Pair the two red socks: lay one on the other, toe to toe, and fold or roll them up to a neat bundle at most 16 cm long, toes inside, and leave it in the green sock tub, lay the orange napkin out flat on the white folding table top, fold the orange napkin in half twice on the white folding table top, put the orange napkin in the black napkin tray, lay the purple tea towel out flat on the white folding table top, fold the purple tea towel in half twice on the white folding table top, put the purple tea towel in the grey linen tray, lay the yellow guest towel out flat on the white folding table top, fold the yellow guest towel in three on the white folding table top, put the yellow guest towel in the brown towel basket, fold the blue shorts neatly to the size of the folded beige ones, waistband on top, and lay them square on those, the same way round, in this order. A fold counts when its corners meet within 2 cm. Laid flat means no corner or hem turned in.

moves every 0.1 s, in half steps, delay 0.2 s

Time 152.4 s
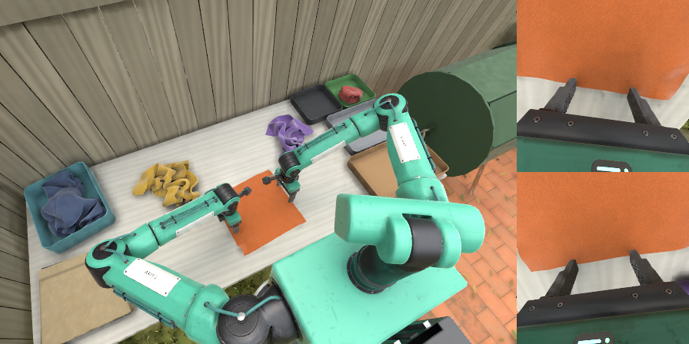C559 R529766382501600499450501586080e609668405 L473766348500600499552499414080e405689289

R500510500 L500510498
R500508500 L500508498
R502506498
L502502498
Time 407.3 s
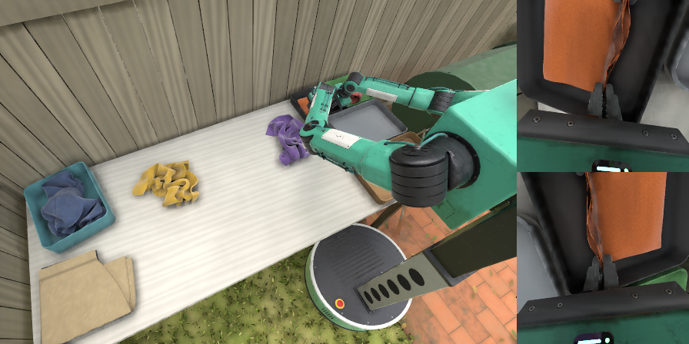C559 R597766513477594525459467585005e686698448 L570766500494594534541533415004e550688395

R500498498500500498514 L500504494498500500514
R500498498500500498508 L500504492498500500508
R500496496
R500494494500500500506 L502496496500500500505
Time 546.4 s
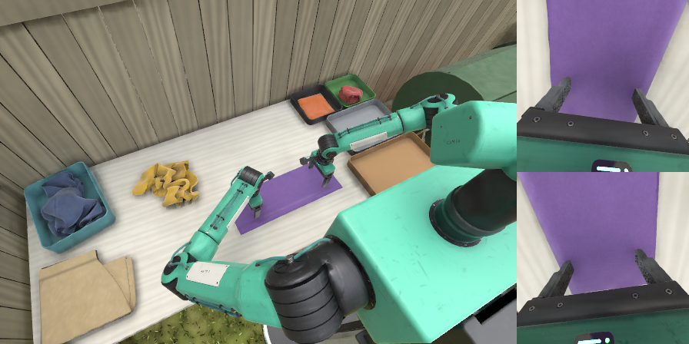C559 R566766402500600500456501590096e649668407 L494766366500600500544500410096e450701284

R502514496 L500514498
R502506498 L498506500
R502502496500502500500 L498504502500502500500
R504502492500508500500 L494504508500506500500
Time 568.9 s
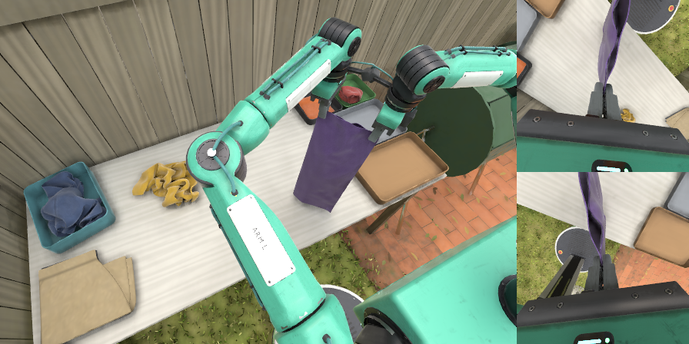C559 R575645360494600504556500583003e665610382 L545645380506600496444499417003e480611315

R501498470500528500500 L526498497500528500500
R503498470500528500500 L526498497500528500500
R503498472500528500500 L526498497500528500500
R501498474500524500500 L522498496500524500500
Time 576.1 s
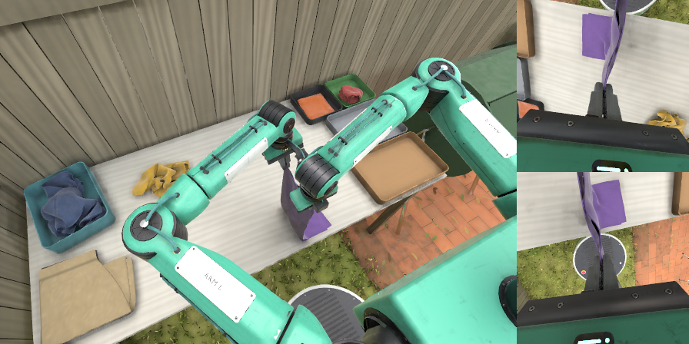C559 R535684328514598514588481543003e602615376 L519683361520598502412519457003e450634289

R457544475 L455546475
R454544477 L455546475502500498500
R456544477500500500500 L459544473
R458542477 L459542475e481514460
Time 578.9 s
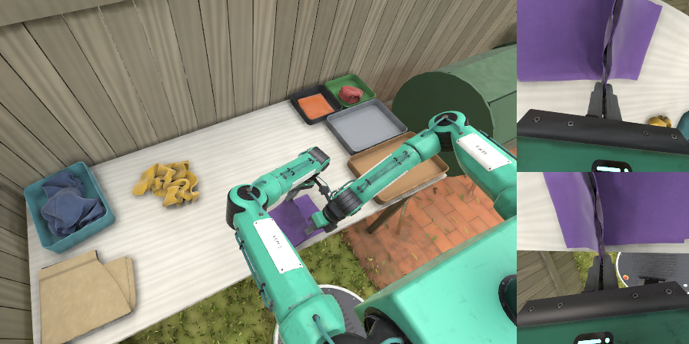C559 R547749333456589486580546539003e644662381 L531749366463589473420455461003e492664317

R514522504498500502500 L508520504500500504500
R510514502 L508510502
R504502500500500502500
hold
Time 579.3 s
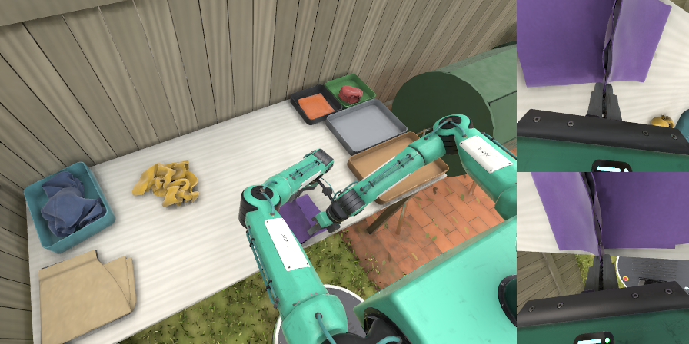C559 R550755335454587485579548538003e649664380 L533754368460587472422451461003e500667318

R498498496
hold
hold
L498498498
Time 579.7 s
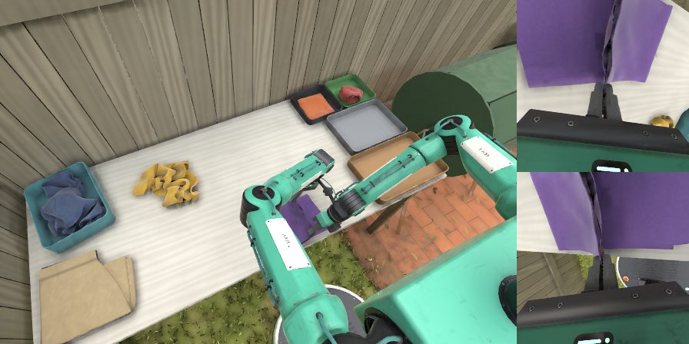C559 R550755335454587485578549539003e650665380 L534754368460587473422452461003e501668319

hold
L498498498
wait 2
R486466492502500494500 L486466494502500494500
R472432485506500488500e448456517 L474434487504500488500e430458488
R464420479508500484500e434446517 L466420483506500484500e416448482
R464422479508500484500e432446513 L468422481506500484500
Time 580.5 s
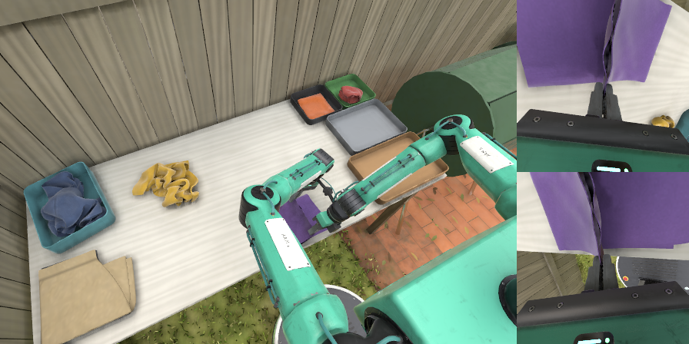C559 R549752335455588485579547539003e649664380 L533752368461588473421453461003e498666318

R474422483508500484500e438442511 L476420483508500484500
R482422488508500484500e442438509 L480420486508500484500
R484424488508500482500e442438505 L482424486506498484500
R482424488508500482500e440438501 L482426488506498482500
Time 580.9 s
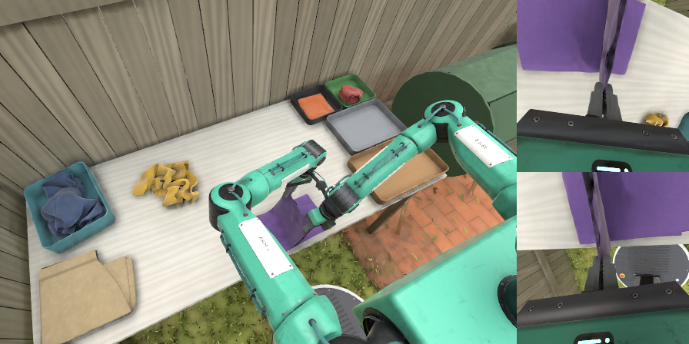C559 R543736331465593491584536541003e635652383 L527736365471593479416465459003e481656313

R480424488508500482500e440436497 L482424488508500482500
R480424488508500482500e444440493 L482426486508500484500
R480422490508500482500e444438489 L482420488508500484500
R482426490508500484500e448442487 L482424490506500482500e476488481
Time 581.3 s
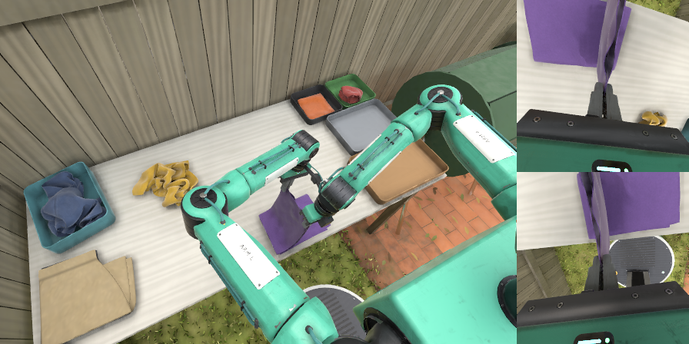C559 R539720329477597497588522543003e623639384 L523720363483597484413478457003e468649306

R486428490508500484500e452444485 L482424492506500482500e461478463
R488430490508500482500 L484430490508500482500e463474463
R488430490508500482500 L486430490508500484500e465476463
R488428490508500482500 L486428490508500484500e469480465
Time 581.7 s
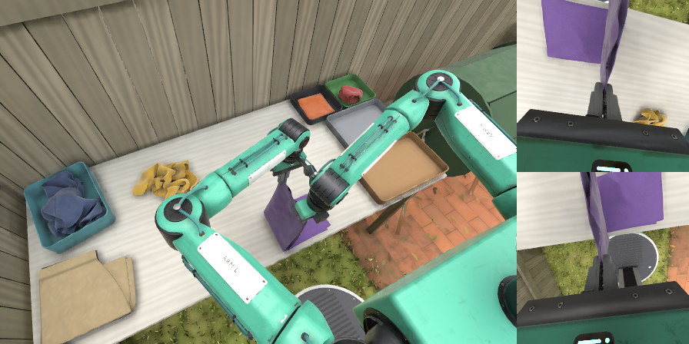C559 R535704327489599503589509544003e612626381 L519703361496599489411491456003e458643298

R490428494508500484500 L486428492508500482500e471480465
R488428496508500482500 L486432492508500482500
R474438487510500480500 L472442485508500480500
R458452479510500478500 L458456477510500478500
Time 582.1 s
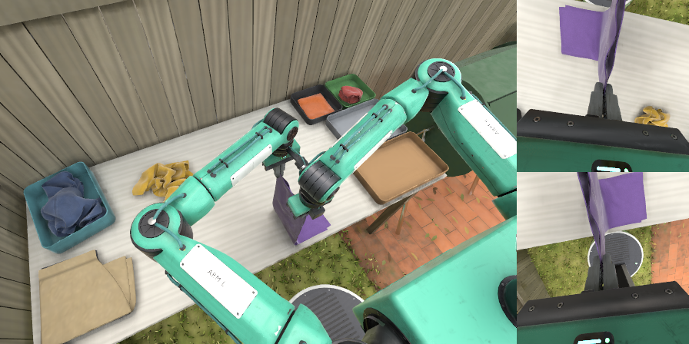C559 R532689326502600509590495544003e603614376 L515688359508600496411506456003e451637290

R455474475508500482500 L455476475508500480500
R460492477506500488500 L462492477506500486500
R470502481506500492500 L470498483504500492500
R474502485504500492500 L474498483504500494500
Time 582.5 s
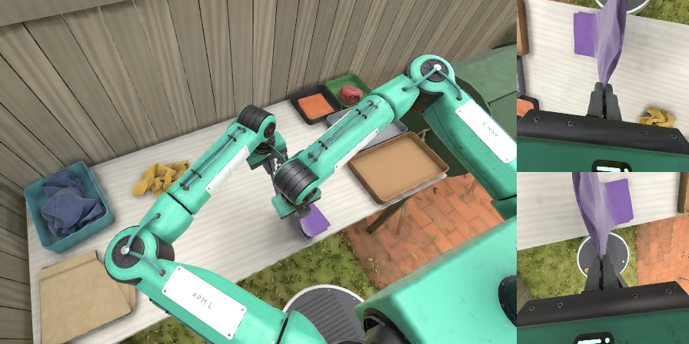C559 R524678322516598515588479543003e589608367 L507679355522597503412522457003e443637277

R472500483504500492500 L472496483504500492500
R470502481504500492500e459500463 L470498483504500492500
R474510483 L474508485502500494500
R482518488 L480520488
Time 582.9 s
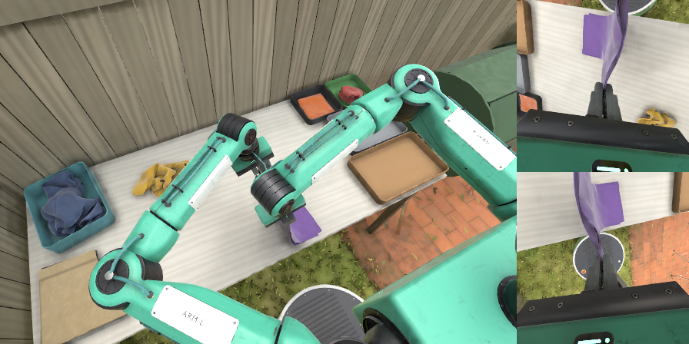C559 R517679319523596518586471542003e580608360 L500679352528596506414528457003e439639268

R486524492 L486526492e496506486
R488526492 L490528494500500502500e496504486
R490534492500500504500 L490534494500500504500
R492546492498500506500 L488544492498500506500
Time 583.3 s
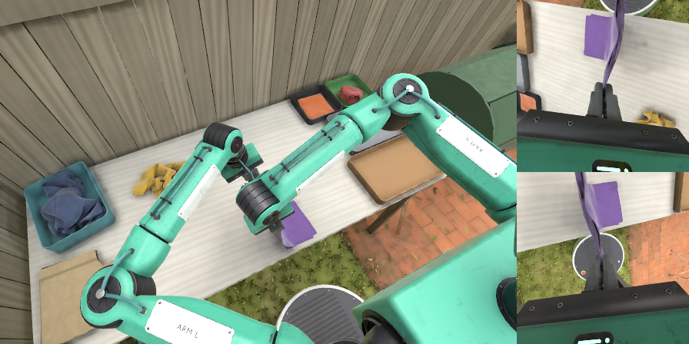C559 R512683316525595520585469542003e574610355 L495683349531595507415531458003e437641262

R492550492498500506500 L490548492498500506500
R492546496498500506500 L494546494498500506500
R498530496 L498530496
R502510498
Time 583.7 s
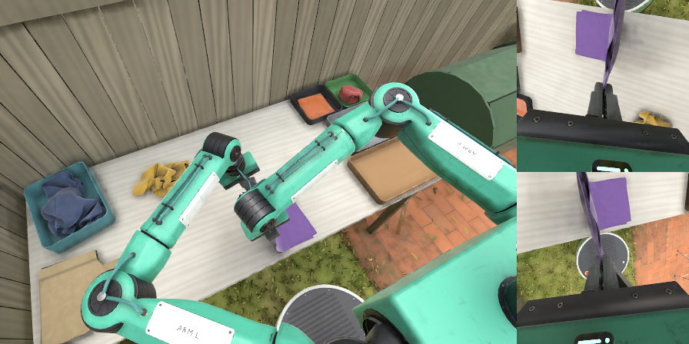C559 R509692314522596519586472542003e572616354 L492692348528596506414528457003e437644261

hold
hold
hold
hold
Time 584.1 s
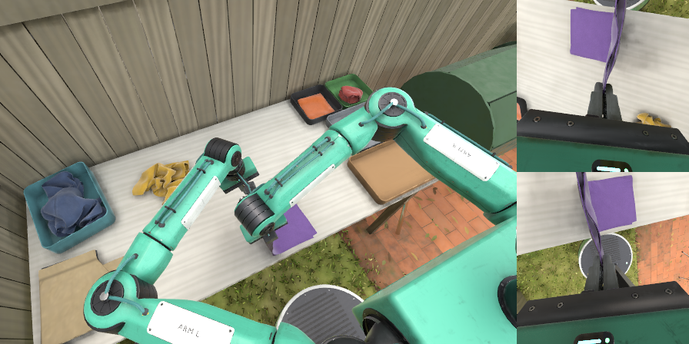C559 R508696314520596518587474542003e571618354 L491696347526596505413526457003e437645260

R506498502 L506498500
hold
hold
hold
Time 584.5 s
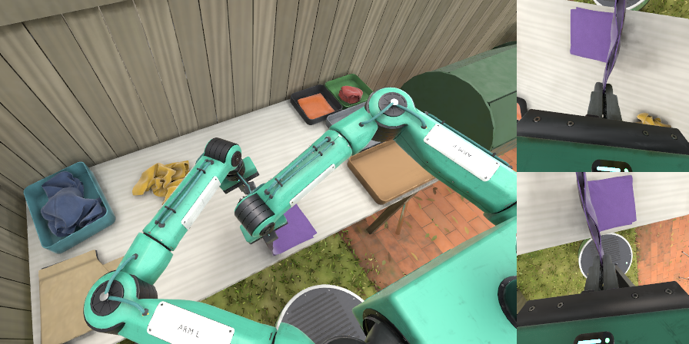C559 R508696314521596518587474542003e572618355 L492696347527596505413526457003e437645261

hold
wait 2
R504498500
R506496500 L504496500
R514482504500500502500 L514480506498500502500
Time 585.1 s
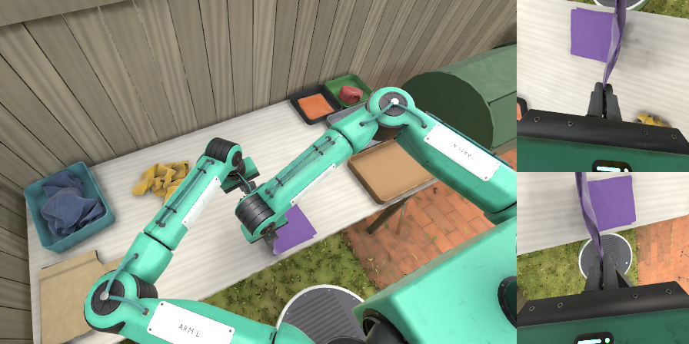C559 R509696314521596518587474542003e572618355 L492696347527596505413526457003e437645261

R526464509498500504500 L528462513498500504500
R536452515498500504500 L538450517498500504500
R538450517498500504500 L540450517498500504500
R536450515498500504500 L536450515498500504500e513474540
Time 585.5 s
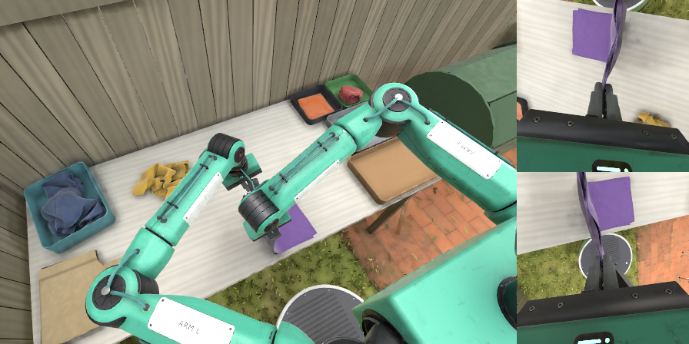C559 R511693315519597517587475542003e575616357 L494692349525597504413525457003e438644264

R536450517498500504500 L534452515498500504500e513472540
R538450517498500504500e545468527 L538452517498500504500
R542452519498500504500e549468527 L544452519498500506500
R546452519498500504500e553472527 L550448523498500506500
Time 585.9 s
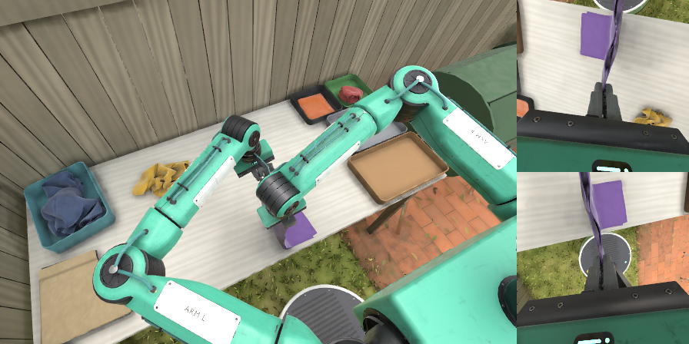C559 R518682319516598516588479543003e584610364 L501682353522597503413521457003e441638272

R548456521496500504500e555480529 L552452523498500506500
R548452521496500506500e557478527 L550450521498500506500
R548450521498500506500 L550452519498500506500
R548452519498500504500 L548456519498500504500
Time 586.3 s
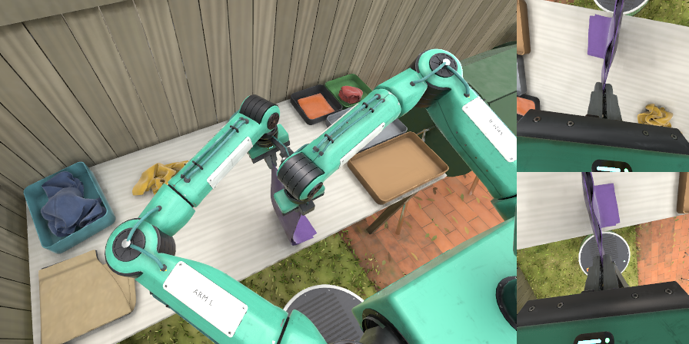C559 R527673324512598514588483544003e595604369 L511672357519598501412517456003e446632283

R548450519498500504500 L548450521498500504500
R548454521498500504500 L548454519496500506500
R546460521498500504500 L548460519498500506500
R544464519496500506500 L546466517498500506500
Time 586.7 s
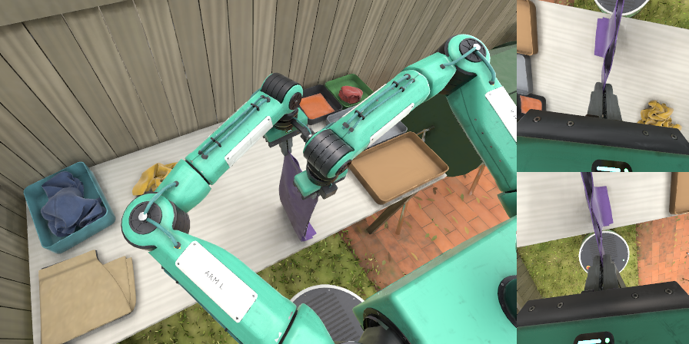C559 R537662328508599512589487544003e608599374 L520662362515599499411513456003e453626293

R542466519498500506500 L544464517498500506500
R544464519498500506500 L542464517498500506500
R546464519498500504500 L540464519498500506500
R540472517498502504500 L538472517498500506500
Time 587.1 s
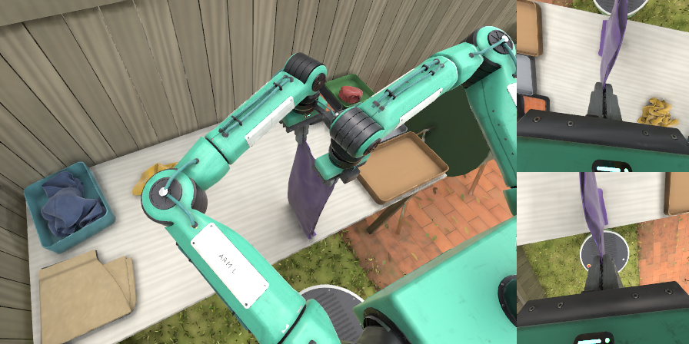C559 R546654333504599510589492544003e621596378 L530654366511599497411508456003e461620302

R534482513498500504500 L534480513498500506500
R528486511498500504500 L528486511e532482521
R528484511498500504500e546502505 L526488511498500504500e532470517
R528484511498500504500 L528486511498500504500e534460515
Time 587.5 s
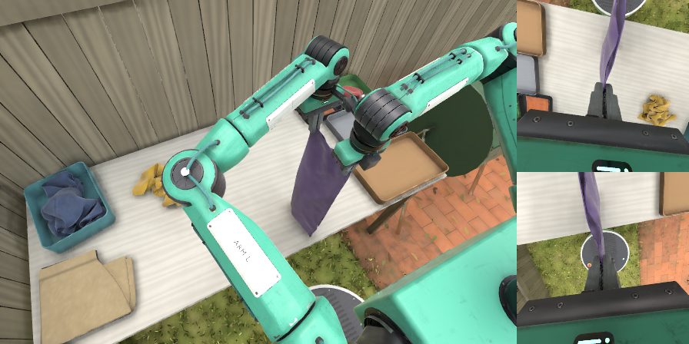C559 R554649337500600508590496544003e633596380 L538649370506600495411504456003e470616309

R528488511498500504500 L530484511500500504500e534466517
R532494513 L532490511e534484519
R536496515 L536498515e536496523
R536498517 L536502517500500500500e538502523
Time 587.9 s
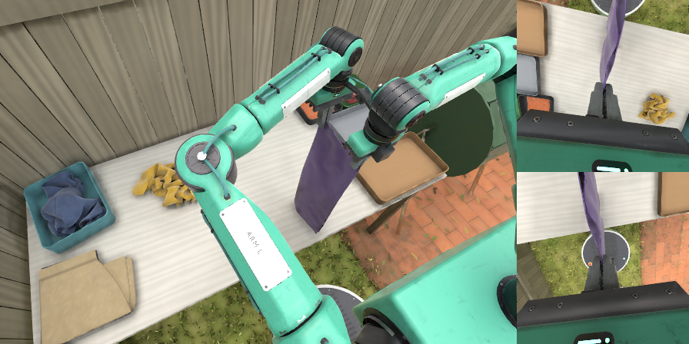C559 R560646340497600507590499544003e642596380 L543646373504600494410501455003e477608312

R534498517 L538498517e540500523
R534500515 L538498515e538500521
R536498515 L536498513
R536496515 L534498513
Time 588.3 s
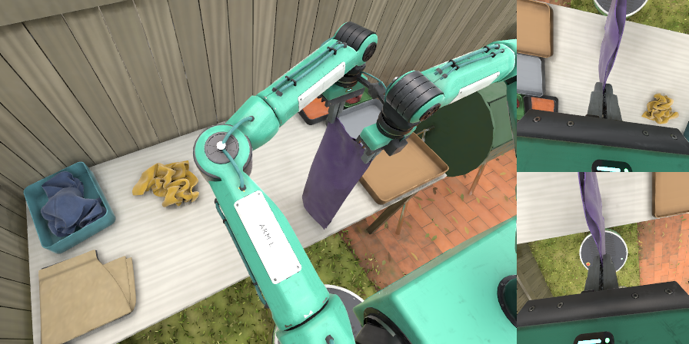C559 R568646344497600506590500544003e652598381 L551646377503600494410500455003e484607316

R536496515 L536498513
R528498511 L528498511
R520500504 L520498506
R514500502 L514498502
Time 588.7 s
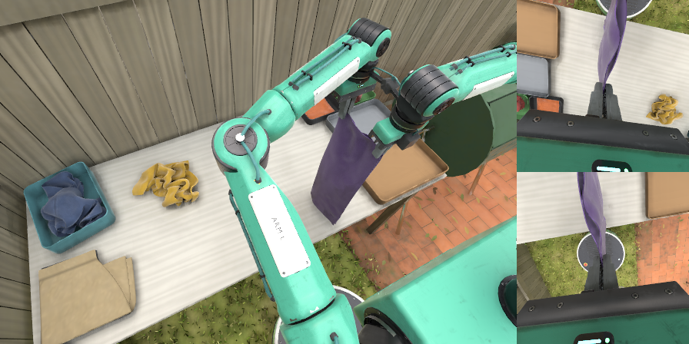C559 R575646348497600506590500544003e662600380 L559646381503600494410500455003e492607320

R512500502 L512500502
R514500504 L512500504
R516500504 L514500504
R514500502 L514502502
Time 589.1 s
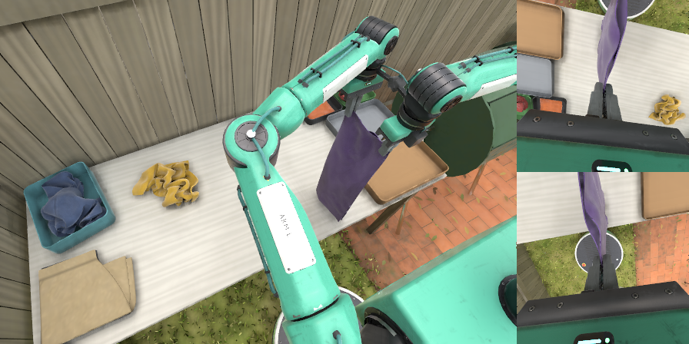C559 R579646350497600506590500544003e666602379 L563646383503600494410500455003e495607322

R510502500 L512502502
R504502498
R500500498 L500498498
hold
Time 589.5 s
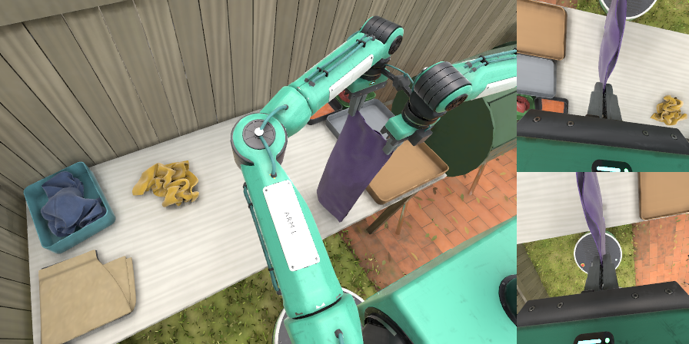C559 R583646351497600506590500544003e670603379 L566647384503600494410500455003e499608323

hold
hold
R500498496500500502500
L498498494
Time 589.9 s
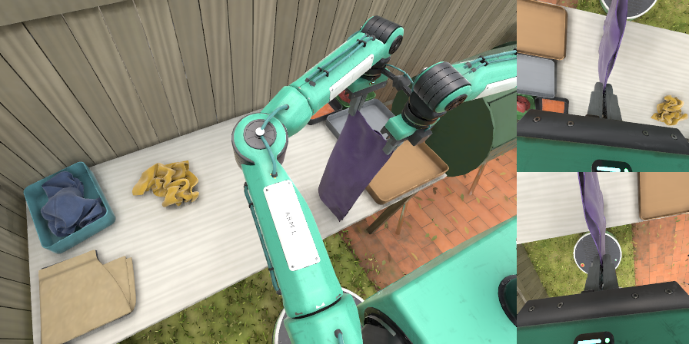C559 R583647351497600506590499544003e670603379 L566647384503600494410500455003e499608323

L496498492
hold
hold
hold
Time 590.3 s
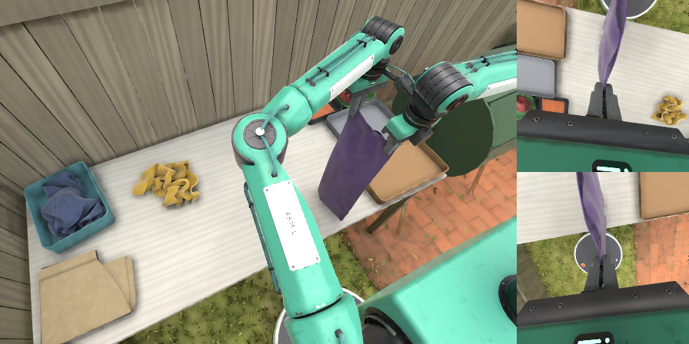C559 R583647351496600506590500544003e671604379 L566647384503600494410500455003e498608323

hold
hold
hold
hold
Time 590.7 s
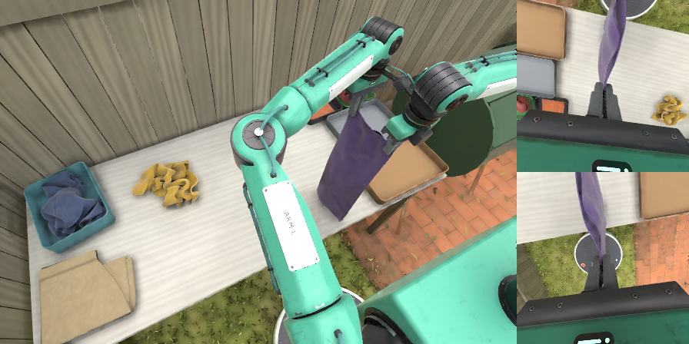C559 R583647351497600506590500544003e671604379 L566647384503600494410500455003e498608323

hold
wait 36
R498500496 L498500496
R494506492500500498500 L492506494
R488512490502500496500 L486514490500500498500e480506494
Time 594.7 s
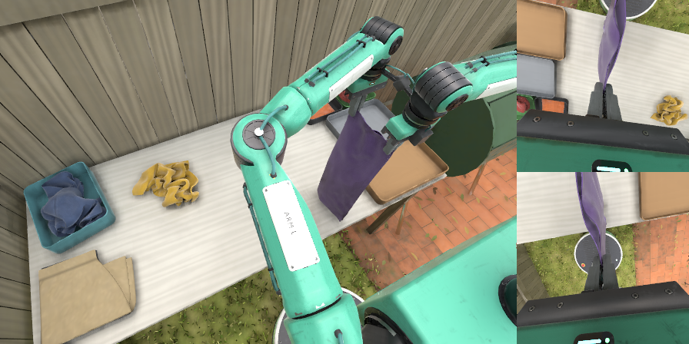C559 R583647351497600506590500544003e671604379 L566647384503600494410500455003e498608323

R476512485502500496500 L476514485502500496500
R466510483502500496500 L466508481502500494500
R462508481504500494500 L464504479502500494500
R464504479504500494500 L464502479502500494500
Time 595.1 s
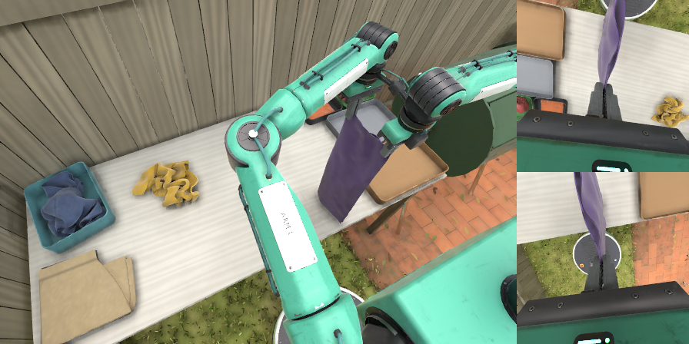C559 R581649350499600507590498544003e666603380 L564649383505600495410502456003e494609322

R466502479504500494500 L466504479502500494500
R468502479502500494500e448486501 L466504479502500494500
R466504477502500494500 L464504479504500494500
R462506477504500494500 L462504479504500494500e455510473
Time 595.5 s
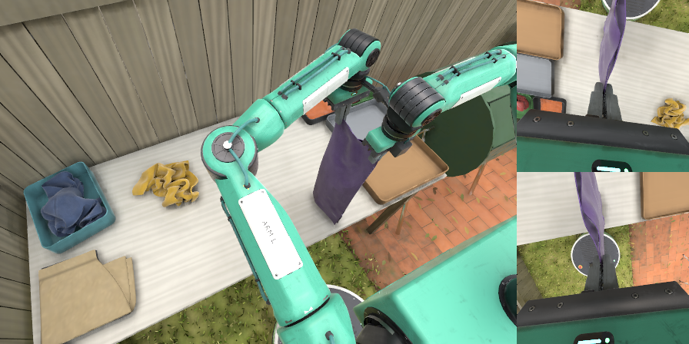C559 R573651347503599510590493544003e654601381 L556651379509600496411507456003e485612318

R458506477504500494500 L460504479502500492500
R458506477504500494500 L458504477502500492500
R458508477502500494500 L459506475502500494500
R458508477502500494500 L461506475504500494500
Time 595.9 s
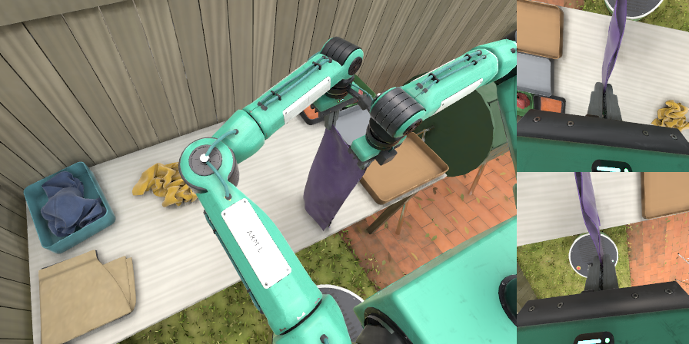C559 R565652342508599512589488544003e641597381 L548652375514599499411512456003e475614312

R460508477504500494500 L461508475504500494500
R460508477504500496500 L461510475502502494500
R464510479502500496500 L464510477502502494500e465516469
R468510481502500496500 L468510481502500496500e469512469
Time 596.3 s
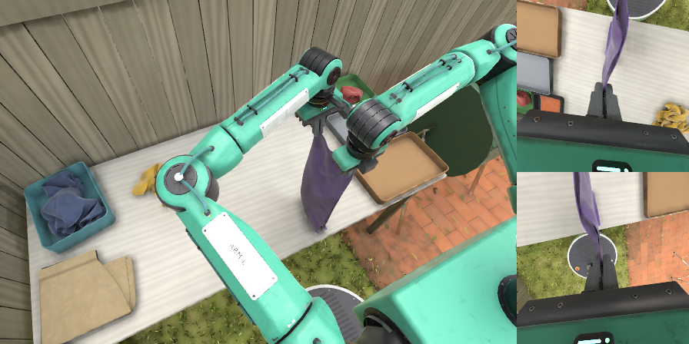C559 R556654338513598514588482543003e628596379 L539654371519598502412517456003e465618305

R470510483502500496500 L470510483502500496500e473510471
R472510481502500496500 L470510483502500496500e473516471
R472508481502500496500 L468508483502500496500
R470512481502500496500 L468510481502500496500
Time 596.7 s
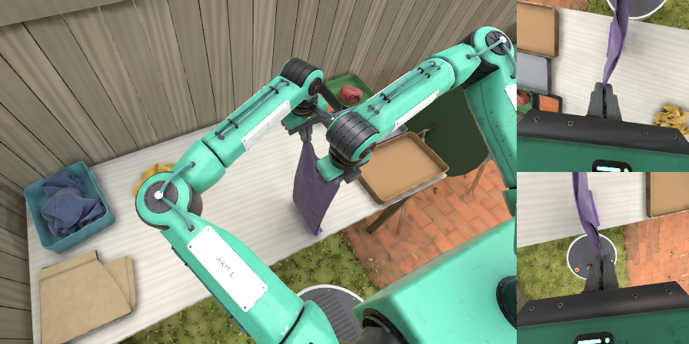C559 R549657334516598515588479543003e617597376 L532657367522597503412521457003e458621298

R468514481502500496500 L466514481502500496500
R466516481504500496500 L464516479502500496500
R464518481e452504481 L464516477502500496500
R464520479502498496500e452506479 L464518477502500496500
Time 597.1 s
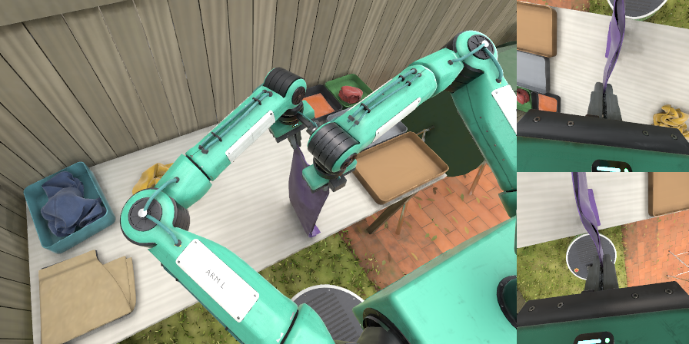C559 R542659331519597517587475542003e607597373 L524659363525597505413525457003e452624291

R464520479502500496500 L464520479502500496500
R466520481502500496500 L464520481502500496500
R466522481502500498500 L464522481502500496500
R468526479502500498500 L466526481
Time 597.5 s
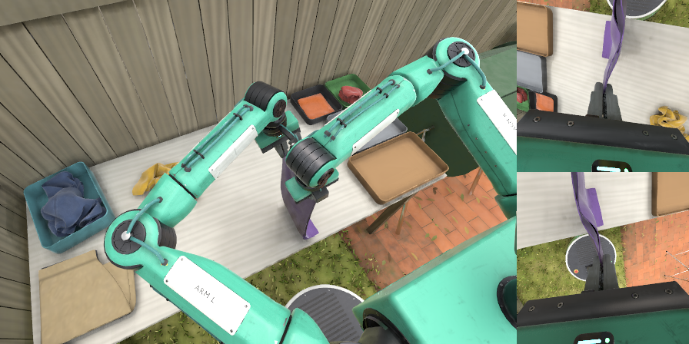C559 R533664327522596519586472542003e597598369 L516664359528596506414528458003e446628283

R468528479502500498500 L468528481500500498500e483514466
R468530481 L468530481500500496500e483514464
R466530481502500498500 L468528481502500496500
R466530479 L468528481
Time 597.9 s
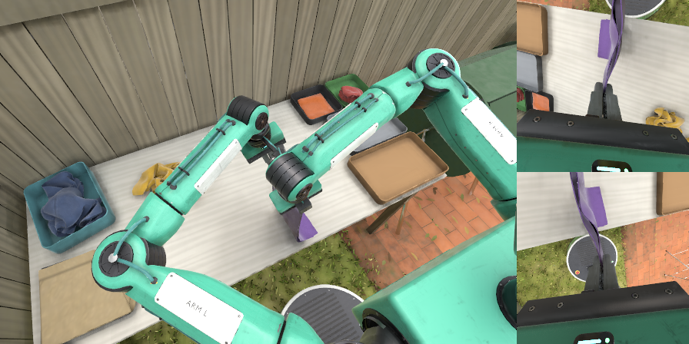C559 R526670323525595520585469542003e587602364 L508669355530595507415530458003e441632275

R468532481 L470532483
R472538483 L472540485500500502500
R476542483498500502500 L474542485
R478544486498500504500e476526485 L474542485498500504500
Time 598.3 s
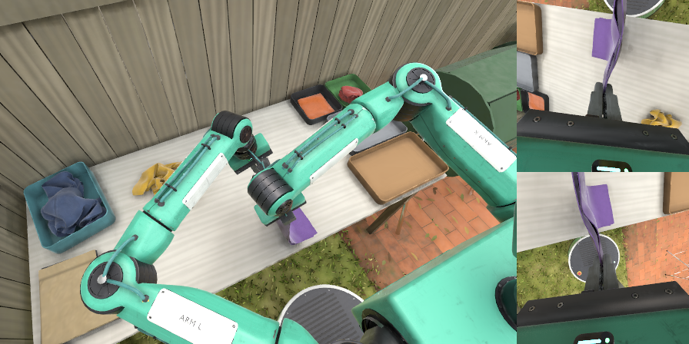C559 R518677319526594521585467541003e579607359 L500676352532594508415533458003e438636267

R484546488498498506500e484524492 L482544488
R488548492498498508500 L488548492498500506500
R490550494498500508500 L490550494498500508500
R488544494498500506500 L492546496498500506500
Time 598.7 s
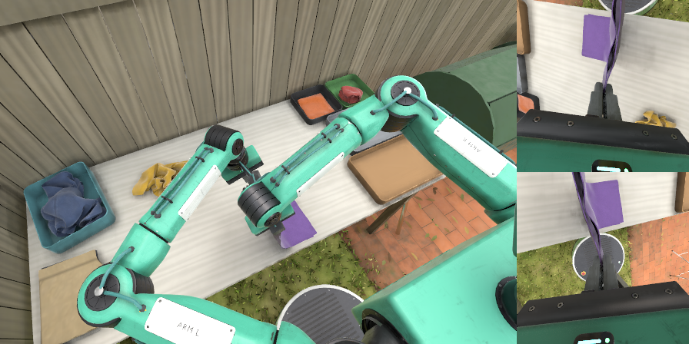C559 R512686316524595520586470542003e574612356 L495686349531595507415530458003e437639262

R494528496498500504500 L496528498498500504500
hold
R502498498
hold
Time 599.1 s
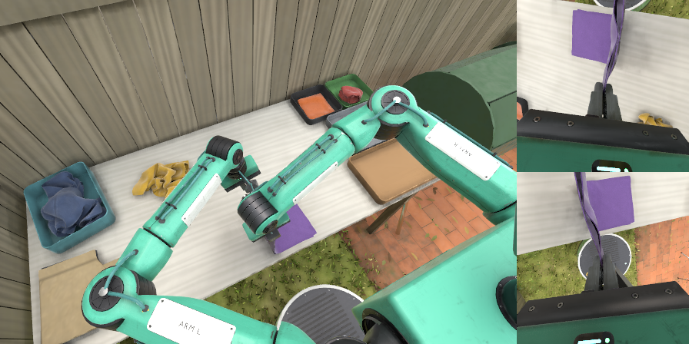C559 R510696315520596518587474543003e573618356 L492695348527596505413526457003e437643262

hold
L502498498
L504498500
R504498498
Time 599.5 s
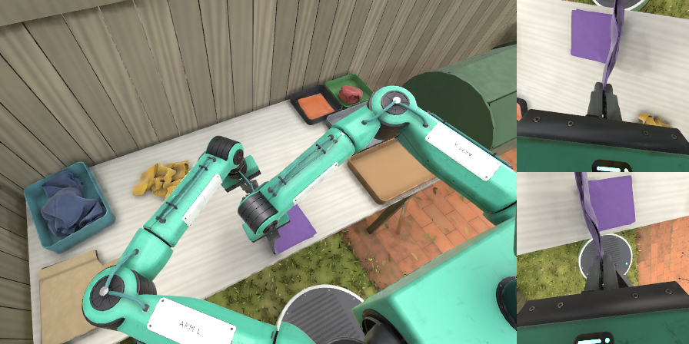C559 R510696315520596518587474543003e573618356 L493695348526596505413526457003e437643262

hold
hold
hold
hold
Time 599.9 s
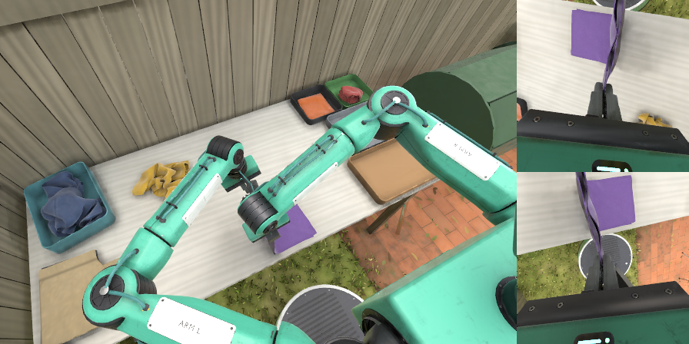C559 R510696315520596518587474543003e573618356 L493695348526596505413526457003e437643262

hold
hold
R508472502 L508474502500500502500
R512446504498500502500 L512448502500500504500e504472518
